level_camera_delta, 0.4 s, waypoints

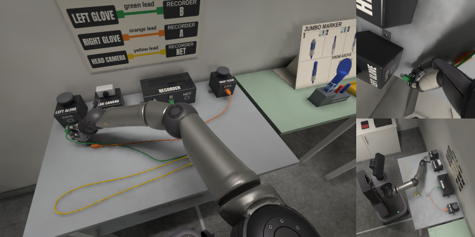R -423 519 380, -98 8 17, 7 99 -8, 5, tips 12 30 105, 19 47 105, 5 48 105, -8 36 47. Base. Head -26 50. Camera 568, 0 76 65, 100 0 0

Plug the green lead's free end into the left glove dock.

R496504512501505502495t501511497i499495498m500495498r500500500 B500500500
